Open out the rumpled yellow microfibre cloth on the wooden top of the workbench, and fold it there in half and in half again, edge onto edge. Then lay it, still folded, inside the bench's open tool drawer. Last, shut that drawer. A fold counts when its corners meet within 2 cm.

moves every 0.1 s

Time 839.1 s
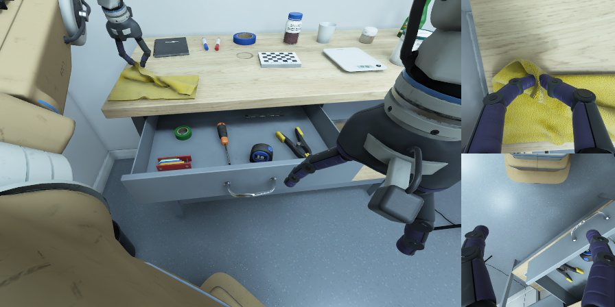C547 R537560280500600500422500562126t500426646i500574647e570490237 L422572421498596527600500506000t500508645i500491645e429518341

hold
hold
hold
L502499496
hold
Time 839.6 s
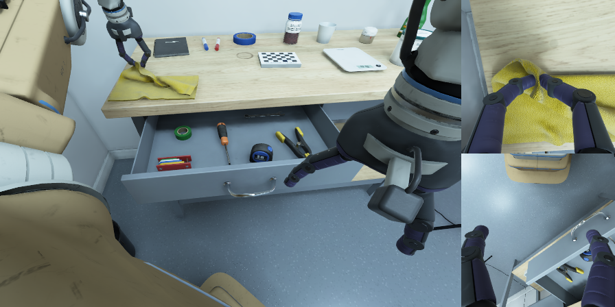C547 R537560280500600500422500562126t500426646i500574647e570490237 L423572421498596527600500506000t500508645i500491645e429518341

L501498496
hold
hold
L497500489500499500500e503491497
L493501480500498500500e510478494
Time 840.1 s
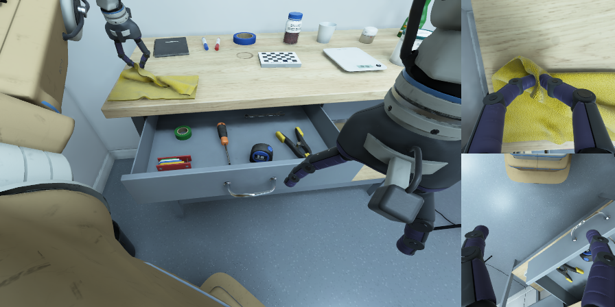C547 R537560280500600499422500562126t500426646i500574647e570490237 L422573418498596527600500507000t500508645i500491645e430515340

L490500475500497500500
L490499474500496500500
L491501475499496499500
L492502476499497499500
L492502477499497499500
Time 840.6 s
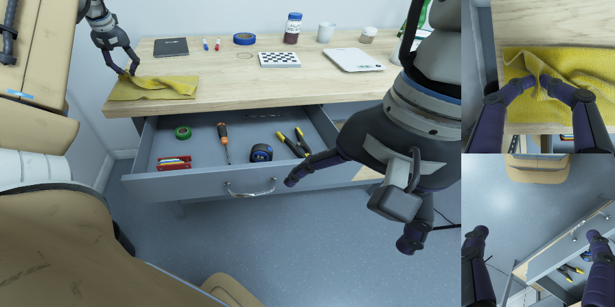C547 R537560280500600499422500562126t500426646i500574647e570490237 L416574407497596528599499514000t500508645i500491645e441505337

L493502477
L495503478499498499500
L496504478498497498500
L497504479498498498500
L497504480498498498500
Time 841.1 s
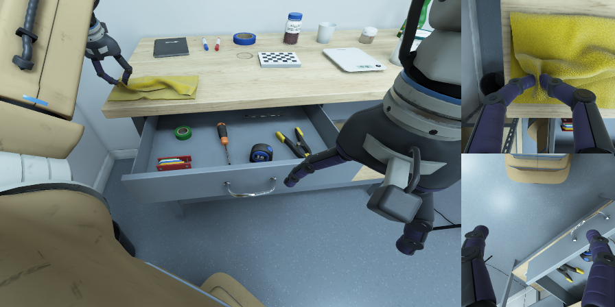C547 R537560280500600500422500562126t500426646i500574647e570490237 L414576396499597526598496518000t500508645i500491645e448502335

L497503482
L497503484499499499500
L499501490
hold
hold
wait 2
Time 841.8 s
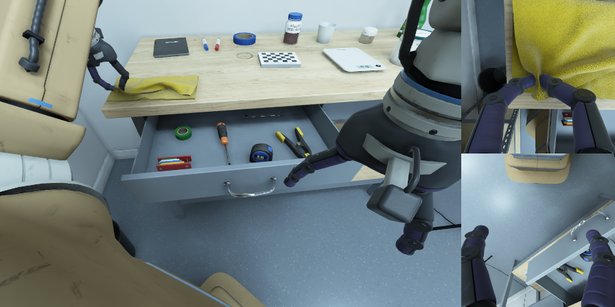C547 R537560280500600500422500562126t500426646i500574647e570490237 L413578391500597524598495519000t500508645i500491645e450501335

hold
L499498499
hold
hold
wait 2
L499501498
